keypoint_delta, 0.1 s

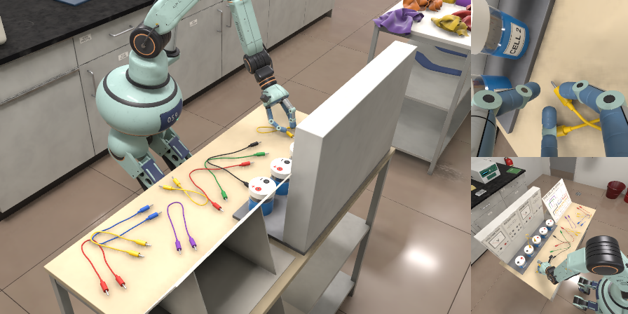R 208 941 1402, 46 68 -56, -44 73 53, 26, tips 0 -21 147, 18 11 146, -18 10 147. Base. Camera 984, 1 61 79, 100 -2 0

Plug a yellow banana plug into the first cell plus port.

R507511506485501489493495486i500500500m501500500 B500500500
